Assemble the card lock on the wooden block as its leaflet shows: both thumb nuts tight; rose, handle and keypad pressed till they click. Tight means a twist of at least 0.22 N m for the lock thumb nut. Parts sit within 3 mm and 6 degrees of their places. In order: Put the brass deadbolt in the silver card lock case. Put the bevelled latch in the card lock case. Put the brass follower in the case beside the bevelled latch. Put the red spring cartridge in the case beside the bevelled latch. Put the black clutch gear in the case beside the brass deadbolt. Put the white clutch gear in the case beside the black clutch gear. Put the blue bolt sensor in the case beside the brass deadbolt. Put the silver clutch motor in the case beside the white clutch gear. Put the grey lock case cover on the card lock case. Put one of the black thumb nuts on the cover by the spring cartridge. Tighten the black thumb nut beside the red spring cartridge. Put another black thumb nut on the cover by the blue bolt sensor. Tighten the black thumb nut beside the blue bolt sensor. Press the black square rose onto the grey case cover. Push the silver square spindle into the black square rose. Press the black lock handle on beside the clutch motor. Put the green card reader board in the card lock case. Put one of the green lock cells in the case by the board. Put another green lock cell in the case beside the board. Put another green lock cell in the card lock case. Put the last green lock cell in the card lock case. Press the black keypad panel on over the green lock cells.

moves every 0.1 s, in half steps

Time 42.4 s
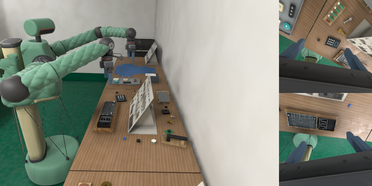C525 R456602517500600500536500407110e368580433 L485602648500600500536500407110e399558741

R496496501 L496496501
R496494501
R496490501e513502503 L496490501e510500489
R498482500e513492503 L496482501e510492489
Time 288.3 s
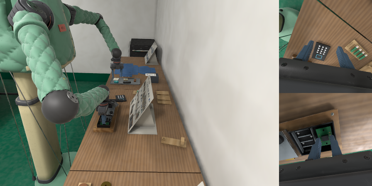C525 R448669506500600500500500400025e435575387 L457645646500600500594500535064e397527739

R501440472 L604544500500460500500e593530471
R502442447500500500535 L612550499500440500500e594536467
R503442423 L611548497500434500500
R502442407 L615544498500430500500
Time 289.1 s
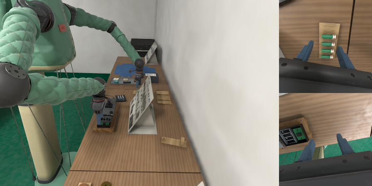C525 R449646471500600500500500400060e411546363 L508666645499600500525500597064e431543724

R500460416 L604540500500464498500
R499470433 L585536502500482498500
R496484448 L559530501500494498500
R497492465 L536522501
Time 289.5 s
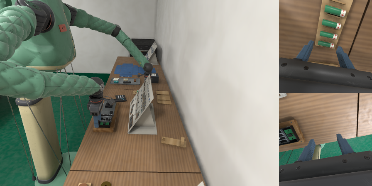C525 R449641458500600500500500400060e397534356 L525674645499600500512500599064e443550714

hold
L499500504
R498498502
hold
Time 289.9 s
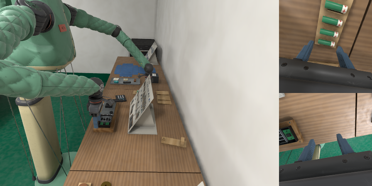C525 R449641457500600500500500400060e395533356 L526675645500600500513500599064e444551713

hold
R498498502
R497498504 L495498503
hold
R497498504 L495496503
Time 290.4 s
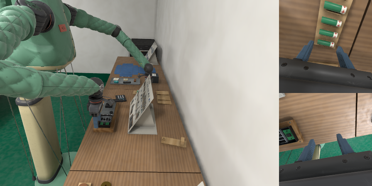C525 R449641457500600500500500400060e395533356 L526675646500600500513500599064e444551713

hold
hold
L498512502
L498524502
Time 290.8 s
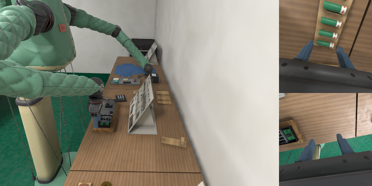C525 R449641457500600500500500400060e395533356 L525677646500600500513500599064e443551713

L496520499
hold
hold
L498498502500500500460
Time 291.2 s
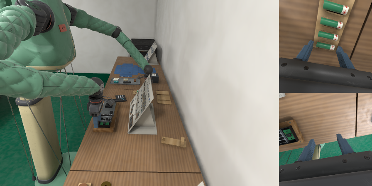C525 R449641457500600500500500400060e395533356 L525679646500600500513500599064e444552713

L498498502500500500460
L498498500500500500460
L498498500500500500490
L498498500500500500490
L498498502500500500490
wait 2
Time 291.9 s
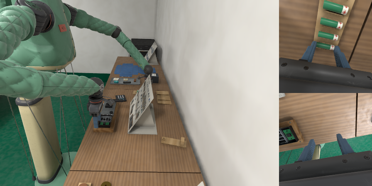C525 R449641457500600500500500400060e395533356 L525679646500600500513500599049e444552713

hold
hold
L500484500
L494468499
L476450487e496476511
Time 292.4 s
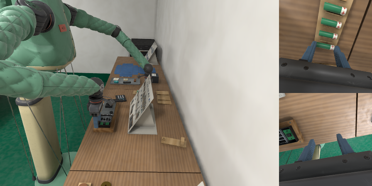C525 R449641457500600500500500400060e395533356 L524675645500600500513500599049e443551714

L452438474500504500500e488470518
L429436456498526502500e482472521
L411440442496548501500e482476519
L407446431496562501500e492480511
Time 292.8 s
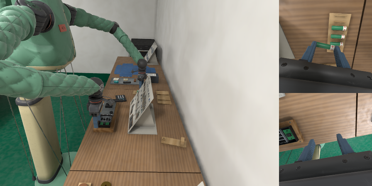C525 R449641457500600500500500400060e395533356 L508661635500600498537502593049e438544719

L407450425495570503500
L412456418497572506500
L415462410497574506500
L421466401497574506500e546500470
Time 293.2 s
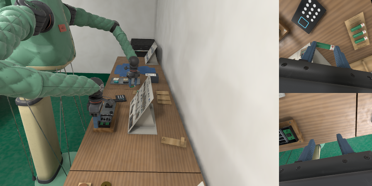C525 R449641457500600500500500400060e395533356 L489652616496600497580505560049e439541719

L426470398497574506500e561502459
L433476393497572506500e571508447
L438480390497572506500e582512432
L442484389499572506500e591514418
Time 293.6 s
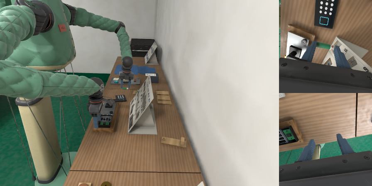C525 R449641457500600500500500400060e396533356 L475648593491600499599509509049e453542709

L445490385499574506500e598516403
L451494387501572506500
L451498387501572504500
L451504387501572504500
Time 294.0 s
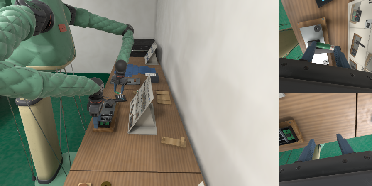C525 R449641457500600500500500400060e396533356 L465647571489599505591512461049e473547685

L452510389501572504500e585518356
L452518389501572504500e579514346
L450522389504572503500
L449530396504570503500
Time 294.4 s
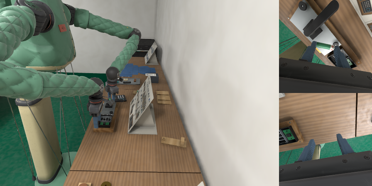C525 R449641457500600500500500400060e396533356 L454652543491599515551517416049e490551652

L448540398504572503500
L452546411504568501500
L458548423502558500500
L465544440500542500500
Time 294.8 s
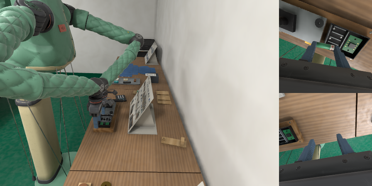C525 R449641457500600500500500400060e396534356 L444663524499598520506520402049e495557619

L477534463500520500500
L487518483500508500500
L494504497
hold
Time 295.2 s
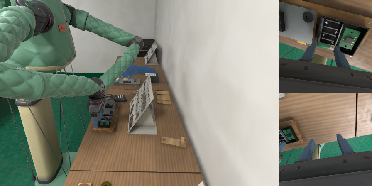C525 R449641457500600500500500400060e396534356 L441667520500598520500520402049e494560610

hold
L498506502
L500514502498500500500
L500514502
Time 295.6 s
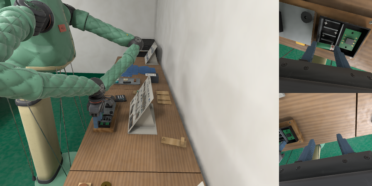C525 R449641457500600500500500400060e396534356 L442668520500598520500520402049e494561610

L499512504
L497512504
L498512502
hold
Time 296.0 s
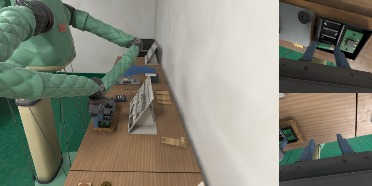C525 R449641457500600500500500400060e396534356 L442672520500598519500519402049e493563610

L498500500
hold
L498498498
L498500498496500501500
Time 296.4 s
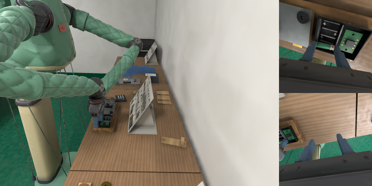C525 R449641457500600500500500400060e396534356 L442672520500598519500519402049e493563610

L498500502490500500500
L498502502488500500500
L498500502490500500500
L498500502494500499500
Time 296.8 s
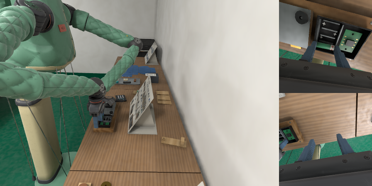C525 R449641457500600500500500400060e396534356 L442672520500599512500512401049e493564615

hold
L498498500498500500500
hold
L498498500498500500515
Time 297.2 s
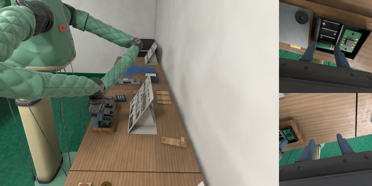C525 R449641457500600500500500400060e396534356 L442672520500599512500512401049e493564615

L498498500498500500505
hold
L498498502
L498496502
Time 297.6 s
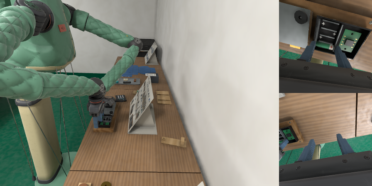C525 R449641457500600500500500400060e396534356 L442672520500599511500511401054e493564615

L497476504
L501454506
L512446525
L523446547
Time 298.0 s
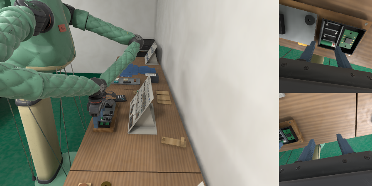C525 R449641457500600500500500400060e396534356 L444663523500599511500511401054e494559618

L541448573
L552454591498502502500
L552462600496504501500e495432609
L553468604498504500510
